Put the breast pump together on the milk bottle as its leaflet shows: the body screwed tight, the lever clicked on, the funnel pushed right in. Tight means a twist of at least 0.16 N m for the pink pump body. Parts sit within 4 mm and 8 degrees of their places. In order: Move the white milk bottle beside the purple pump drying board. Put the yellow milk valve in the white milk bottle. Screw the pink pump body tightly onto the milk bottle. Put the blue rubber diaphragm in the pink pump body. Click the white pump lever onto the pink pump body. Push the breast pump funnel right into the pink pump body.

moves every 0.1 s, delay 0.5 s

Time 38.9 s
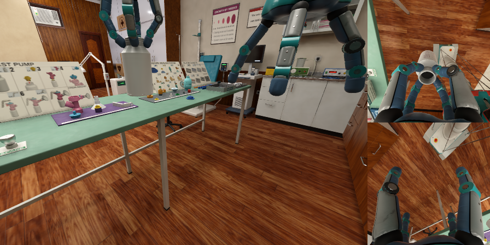C523 R537507305500600500419500558126t500427623i572500623m500572623r428500623e585469253 L479492327501600499599499517028t500518623i522500623m500477623r481500623e409459332 E536523

Lt501488494i478494489m506522489r512494495 B535504544
Lt501489495i478494489m506522489r512494495 B540505550
L499499500t501489495i478494489m506522489r512494495 B544507553
Lt501489495i478494489m506522489r512494495 B547509555
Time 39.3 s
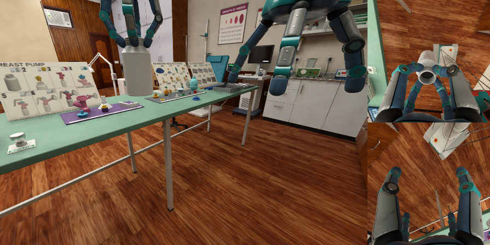C523 R537506305500600500419500558126t500427623i572500623m500572623r428500623e585469253 L479491327501600500599499517028t500518624i522500623m500477623r481500623e410459332 E536523

R499499500 L499498500t501489495i478494489m506522489r512494495 B549511557
Lt501489495i478494489m506522489r511494495 B550512556
Lt501489495i478494489m506522489r511494495 B550514555
R500498500 Lt501489495i478494489m506522489r511494495 B549516552
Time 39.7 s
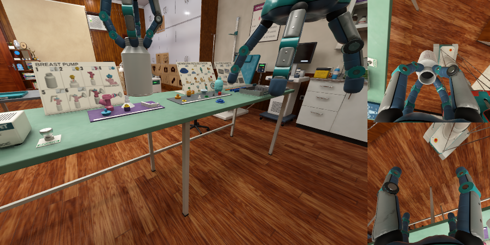C523 R537507305500600500419500558126t500427623i572500623m500572623r428500623e585469253 L478492327501600500599499517028t500518623i522500623m500477623r481500623e409459332 E536523

Lt501489495i478494489m506522489r512494495 B548518549
Lt501489495i478494489m506522489r512494495 B545520544
Lt501489495i478494489m506522489r511494495 B542521538
Lt501489495i478494489m506522489r511494495 B537523529
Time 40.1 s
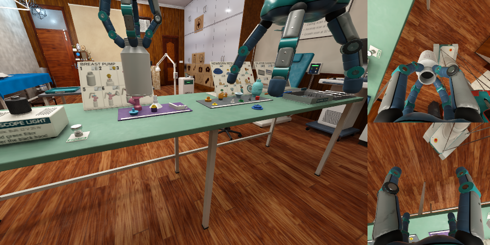C523 R537507305500600500419500558126t500427623i572500623m500572623r428500623e584469253 L478492327501600499599499517028t500518623i522500623m500477623r481500623e409459331 E536523

Lt501489495i478494489m506522489r511494495 B530524521
L500498499t501489495i478494489m506522489r511494495 B523525512
Lt501489495i478494489m506522489r511494495 B517526500
Lt501489495i478494489m506522489r511494495 B509527489
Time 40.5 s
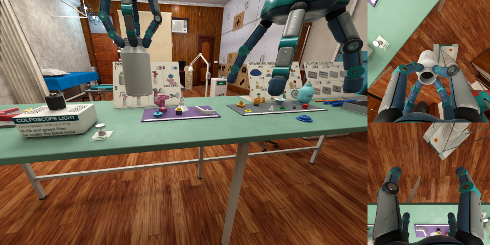C523 R537507305500600500419500558126t500427623i572500623m500572623r428500623e584469253 L478492327501600499599499517028t500518623i522500623m500477623r481500623e409459331 E536523

Lt501489495i478494489m506522489r511494495 B506528483
R500498497 L500498498t501489495i478494489m506522489r511494495 B511527490
Lt501489495i478494489m506522489r511494495 B521527491
Lt501489495i478494489m506522489r511494495 B532527491
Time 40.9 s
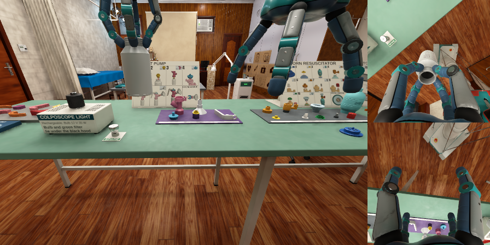C523 R537507305500600500419500558126t500427623i572500623m500572623r428500623e584469252 L478492327501600499599499517028t500518623i522500623m500477623r481500623e409459331 E536523

Lt501489495i478494489m506522489r511494495 B541526493
Lt501489495i478494489m506522489r511494495 B550526496
Lt501489495i478494489m506522489r511494495 B556525498
Lt501489495i478494489m506522489r511494495 B561525499
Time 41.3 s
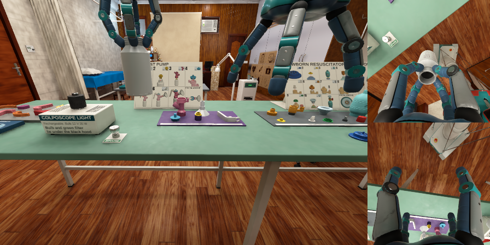C523 R537506305501600500418500558126t500427623i572500623m500572623r428500623e585469253 L478491327501600500599499517028t500518623i522500623m500477623r481500623e410459332 E536523

Lt501489495i478494489m506522489r511494495 B564525499
Lt501489495i478494489m506522489r511494495 B564525500
Lt501489495i478494489m506522489r511494495 B561524499
Lt501489495i478494489m506522489r511494495 B556524496
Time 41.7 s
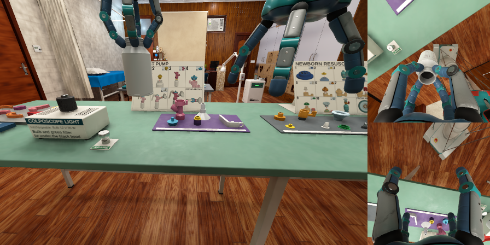C523 R537507305500600500419500558126t500427623i572500623m500572623r428500623e586469256 L479492327501600500599499517028t500518623i522500623m500477623r481500623e411459334 E536523

Lt501489495i478494489m506522489r511494495 B550524493
Lt501489495i478494489m506522489r511494495 B541524491
Lt501489495i478494489m506522489r511494495 B531524488
Lt501489495i478494489m506522489r511494495 B519525484
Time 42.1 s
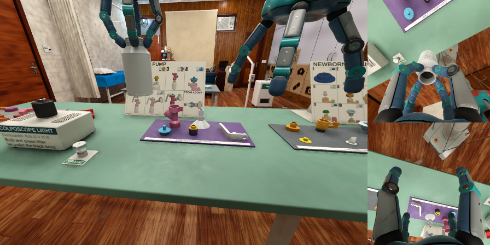C523 R537507305500600500419500558126t500427623i572500623m500572623r428500623e584469252 L479492327501600499599499517028t500518623i522500623m500477623r481500623e409459331 E536523

Lt501489495i478494489m506522489r511494495
Lt501489495i478494489m506522489r511494495
Lt501489495i478494489m506522489r511494495
Lt501489495i478494489m506522489r511494495
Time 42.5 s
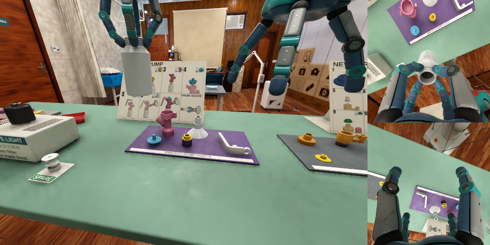C523 R537507305500600500419500558126t500427623i572500623m500572623r428500623e584468252 L478492327501600499599499517028t500518623i522500623m500477623r481500623e409459331 E536523

Lt501489495i478494489m506522489r511494495
Lt501489495i478494489m506522489r511494495
Lt501488495i478494489m506522489r511494495
Lt501488495i478494489m506522489r511494495
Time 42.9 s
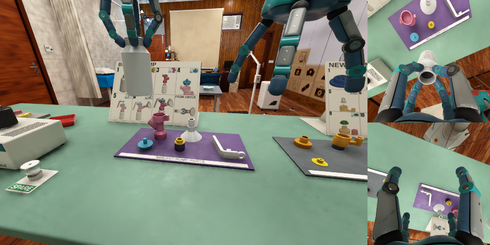C523 R537506305500600500419500558126t500427623i572500623m500572623r428500623e584469253 L478492327501600499599499517028t500518623i522500623m500477623r481500623e409459332 E536523

Lt501488494i478494489m506522489r511494495
Lt501488494i478494489m506522489r511494495
R501500498501501501500t500504500i496500500m500496500r504500500 L502500498500501500500t501488494i478494489m506522489r511494495 B500500500
R510506492505504505500t500512500i488500500m500488500r512500500 L517511495500508500500t501489495i478494489m506522489r511494495
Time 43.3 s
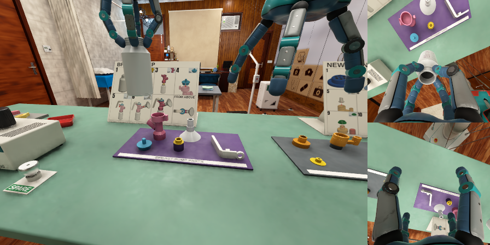C523 R537507305500600500419500558126t500427623i572500623m500572623r428500623e585469253 L478492327501600499599499517028t500518623i522500623m500477623r481500623e409459332 E536523

R522513486509508510500t500512500 L535523492500518500500t501489495i478494489m506522489r511494495e532508513
R525515482513513515500t500510499i490500499m500490499r510500499 L542526488500528500500t501489494i478494488m506522489r511494495e539511514
R523515482516516520500t500506499i491500499m500490499r509500499 L543525488500535499500t501488494i478494488m506522489r511494495e542517513
R522517484516516523500t500505500i496500500m500496500r504500500 L542528490500538499500t501488495i478494489m506522489r511494495e544522510
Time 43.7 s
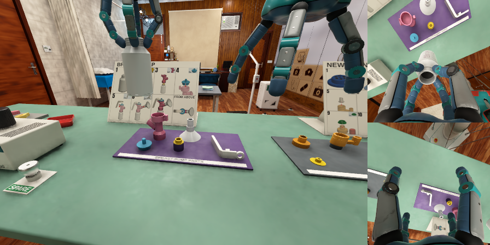C523 R537507305500600500419500558126t500427623i572500623m500572623r428500623e585469253 L479492327501600499599499517028t500518623i522500623m500477623r481500623e409459332 E536523

R523518485515516525500t500505500i496500500m500496500r504500500 L543529489500540499500t501489495i478494489m506522489r511494495e545522507
R521519486513515527500t500501501i489500500m500489500r511500500 L544528487500539499500t501489495i478494489m506522489r511494495
R517520487512514527500t500498500i497500500m500498500r503500500 L544527488501539499500t501488494i478494489m506522489r511494495
R513525489511513528500t500501500i498500500m500499500r502500500 L543528489501540499500t501488494i478494489m506522489r511494495
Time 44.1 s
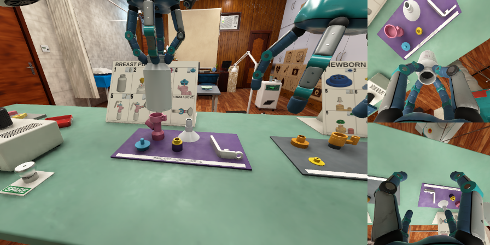C523 R544512300487598514428481566107t500440623i560500623m500560623r440500623e600478243 L491500324500600499600500491028t500518623i522500623m500477623r481500623e421463336 E536523

R509529493511512530500i503500500m500504500r497500500 L542528489500539499500t501488495i478494489m506522489r511494495
R502530499510510530500m500502500 L540530489500535499500t501489495i478494489m506522489r511494495
R495529503509508531500i502500500r498500500 L535531490500528499500t501489495i478494489m506522489r511494495
R490528506509507532500 L521531494500516499500t501489494i478494489m506522489r511494495
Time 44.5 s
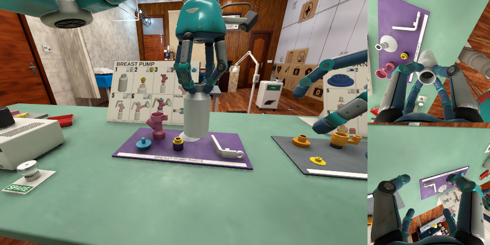C523 R553519295459581541460443572094t500446623i553500623m500553623r447500623e617499219 L511513320500600498577498437028t500518623i522500623m500477623r481500623e441472339 E536523

R488528508508506531500 L508529496500506499500t501488494i478494489m506522489r511494495
R486527509506504524500 L501521497t501489495i478494489m506522489r511494495
R486526508505502517500 L499514498t501489495i478494489m506522489r511494495
R492515505503501509500 L500506499t501489495i478494489m506522489r511494495
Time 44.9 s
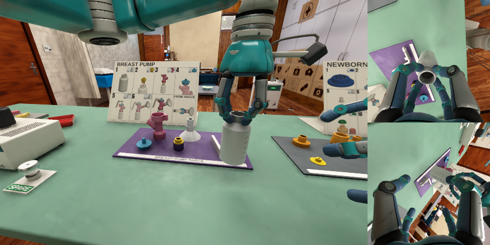C523 R557531293439550561503424565093t500446623i552500623m500552623r448500623e615522195 L530527315500600498530498405028t500518623i522500623m500477623r481500623e460480336 E536523

R497504501 Lt501489495i478494489m506522489r511494495
Lt501489495i478494489m506522489r511494495
Lt501489495i478494489m506522489r511494495
Lt501489495i478494489m506522489r511494495
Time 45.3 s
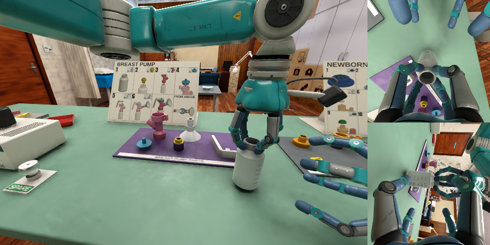C523 R552543296430513571542428555093t500447623i552500623m500553623r448500623e596542187 L536540313500600498515498401028t500518623i522500623m500477623r481500623e466487334 E536523

R500498500 Lt501489495i478494489m506522489r511494495
Lt501494498i488497496m503512496r506497498
L499500499500501500500t500501500i499500500m500501500r501500500
Lt500501500i501500500m500499500r499500500
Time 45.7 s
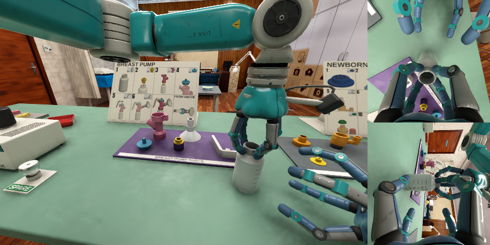C523 R550548298430505572548430552093t500447623i552500623m500553623r448500623e589546187 L536542313500600498515498401028t500518623i522500623m500477623r481500623e466488334 E536523

L500500499500500500500t500503500i502500500m500498500r497500500
Lt500504500i503500500m500497500r496500500
Lt500510500i508500500m500493500r491500500
L496491502500497500500t500513499i511500499m500488499r488500500
L490477508500492500500i508500499m500492499
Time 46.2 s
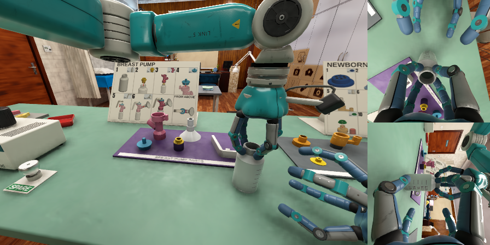C523 R550548298430506572548430552093t500447623i552500623m500553623r448500623e590546188 L536542313501600498515498401030t500519624i523500624m500476624r480500623e466488334 E536523

L481475516500483500500t500505500i504500500m500496500
L471488525500471500500
L464500531500462501500
L463501533500459501500
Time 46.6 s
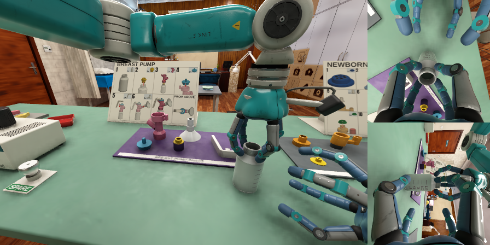C523 R550548298430506571548430552093t500447623i552500623m500553623r448500623e589546187 L536542313500600498515498401042t500527624i528500624m500471624r474500623e466488334 E536523

L464501532500460501500
L465502533500460501500
L466503534501460501500
L466504533501460500500
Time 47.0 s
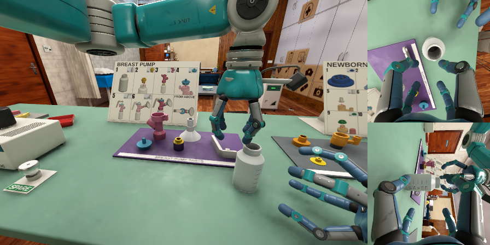C523 R550548298430506571548430552093t500447623i552500623m500553623r448500623e590546187 L526535322501600498547498412056t500534623i534500623m500465623r466500623e457485337 E536523

L469509528501467500500
L474518522500478500500
L483517513500488500500
L493507505
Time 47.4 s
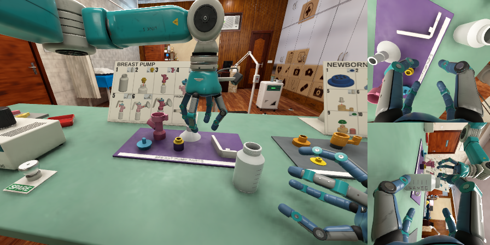C523 R550548298430506571548430552093t500447623i552500623m500553623r448500623e590546187 L510537337501600499590499456055t500534623i534500623m500465623r466500623e440485339 E536523

L499500500
hold
hold
hold
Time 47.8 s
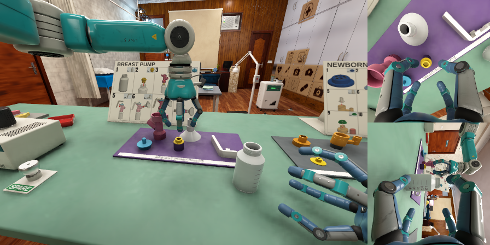C523 R550548298430506571548430552093t500447623i552500623m500553623r448500623e590546187 L498543348501600499600499498055t500534623i534500623m500465623r466500623e427485338 E536523

R491503509 L500505499t500496500i496500500m500505500r504500500
R482508520 L499513498t500496499i495500499m500505499r504500499
R478508525 L498518498t500492498i488500497m500512497r511500498
R477505524 L499517498t500498499i498500499m500503499r502500500
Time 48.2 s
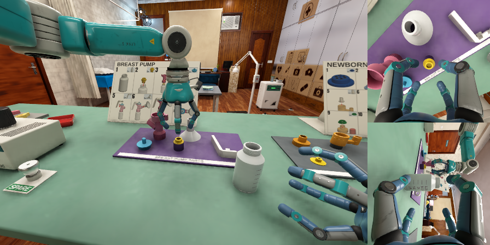C523 R550548298430506571548430552093t500447623i552500623m500553623r448500623e590546187 L497544349501600500600499500055t500534623i534500623m500465623r466500623e425486337 E536523

R480502520 L500514498t500494499i493500498m500508498r507500499
R484499515 L500511499t500502501i504500501m500496501r497500501
R492498508 L499506500
Li504500502
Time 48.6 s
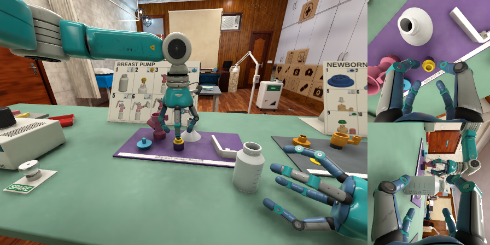C523 R545550304430505571548430552093t500447623i552500623m500553623r448500623e587547192 L497549348501600500600499500048t500531623i531500623m500469623r469500622e425488337 E536523

Lm500498501
R499498499
hold
L500498499
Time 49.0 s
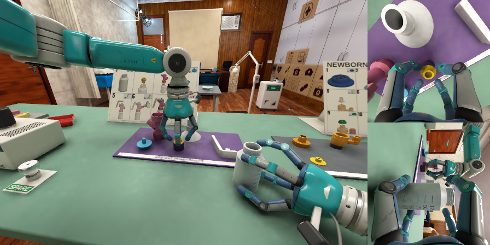C523 R537552312430505571548430552093t500447623i552500623m500553623r448500623e581547201 L497555348501600500600499500040t500527622i527500622m500474622r473500622e426491336 E536523

hold
R499497499
hold
R500498499
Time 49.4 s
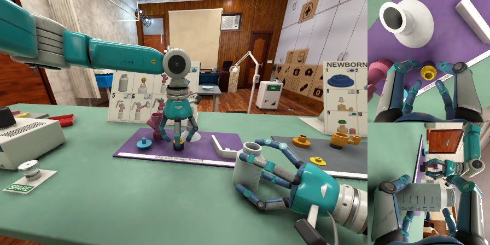C523 R537552312430506571548430552093t500447623i552500623m500553623r448500623e581547202 L497556348501600500600499500046t500529623i530500623m500470623r471500623e426492336 E536523

R500498499
hold
Rt500509500i492500500m500492500r508500500 Lt500492500i491500500m500509500r508500500
R499499500t500513500i488500500m500488500r512500500 Lt500489500i488500500m500512500r511500500
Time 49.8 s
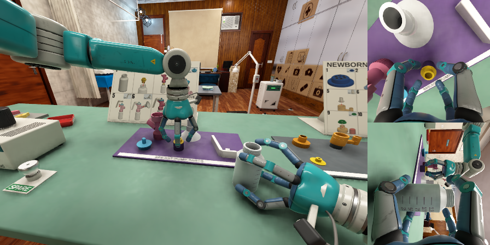C523 R537551312430505572548430552093t500447623i552500623m500553623r448500623e581547202 L497556348501600500600499500046t500529623i530500623m500470623r471500623e426492336 E536523

Ri488500500m500488500r512500500 Lt500488500i487500500m500512500r511500500
Rt500507500i488500500m500488500r512500500 Lt500488500i487500499m500513499r512500500
Rt500493500i488500500m500488500r499500500 Lt500490500i494500499r511500500
Ri488500500m500488500 L499498499t500497500i500500499m500506499r505500500
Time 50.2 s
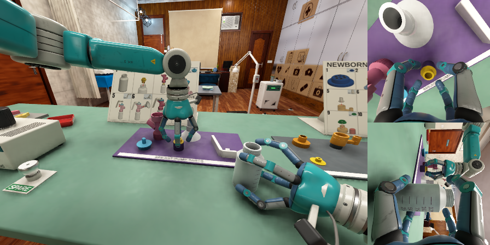C523 R537551312430506571548430552090t500448623i551500623m500551623r449500623e581547202 L497556348501600500600499500043t500528623i528500623m500472623r472500623e426492336 E536523

Rt500505499i495500499m500496499r507500499 Lt500496498i493500497m500507497r506500497
Rt500515498i486500496m500487496r518500497 Lt500490494i484500492m500516492r514500492
Rt500521496i477500492m500478492r526500494 L500490499t500484490i476500487m500523486r522500486
Rt500518497i475500492m500476492r525500494 L500474499t500483490i475500485m500525484r524500485
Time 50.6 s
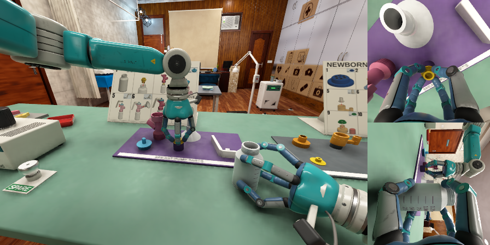C523 R537552312430506571548430552070t500456624i539500623m500539623r456500624e581547202 L497555348501600500600499500020t500516624i517500624m500482624r482500624e426492336 E536523

Rt500517497i476500492 L507464493500498500500i476500486
L518464485500496500500
L527469477500495501500t500485491m500522487
L531475473500493501500
